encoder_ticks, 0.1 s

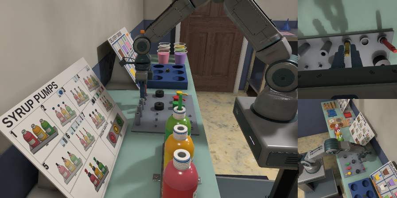R joints 30 39 28 98 -21 48 7, 583 -75 855, 0 0 -100, -1 -100 0, 13. Torso joints 455. Camera 471 777 1265, 9 -89 -45, -100 -10 0
2393,2492,2362,3164,1806,2599,2125,13,455

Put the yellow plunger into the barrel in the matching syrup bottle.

2392,2491,2362,3164,1806,2600,2126,0,455
